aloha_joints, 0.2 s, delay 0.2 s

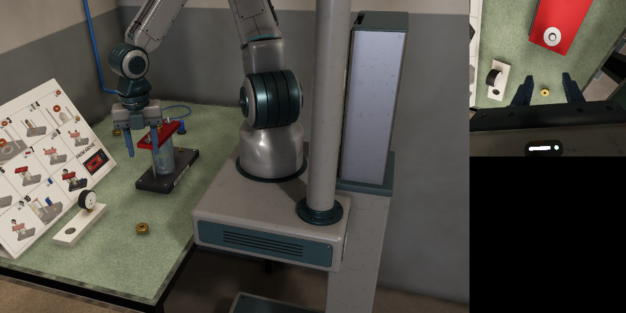R joints -121 -36 -103 140 -54 45 121, 374 34 154, 0 1 -100, -89 -46 0, 48. Torso joints 555. Base. Camera -163 836 671, 30 -81 -50, -95 -32 -5
[-2.112, -0.633, -1.797, 2.439, -0.938, 0.788, 2.116, 0.43, 0.555, 0.000, 0.000, 0.000]

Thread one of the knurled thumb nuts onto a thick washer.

[-2.486, -0.789, -1.903, 2.479, -1.206, 0.782, 1.967, 0.43, 0.554, 0.000, 0.000, 0.000]
